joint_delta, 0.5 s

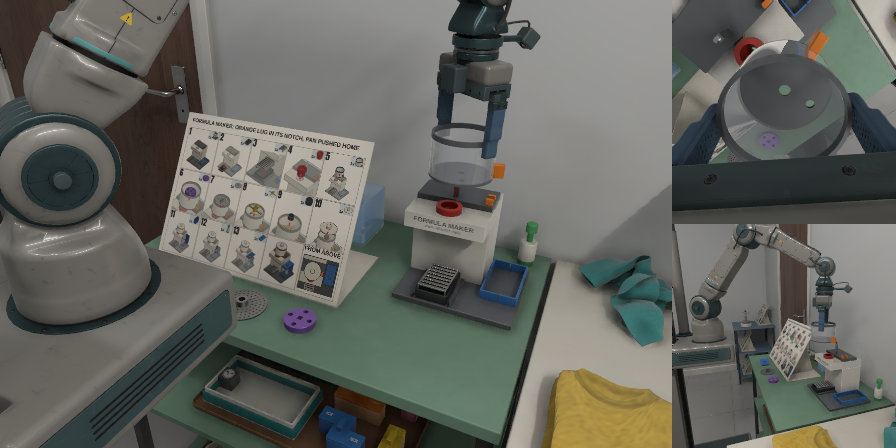R joints 31 33 -5 88 3 60 1, 520 -314 313, -1 0 -100, -61 -79 0, 100. Torso joints 615. Base. Camera -264 -489 582, 79 40 -47, 45 -89 0

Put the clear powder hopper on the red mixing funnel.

R434578471383529539695495 B500500500
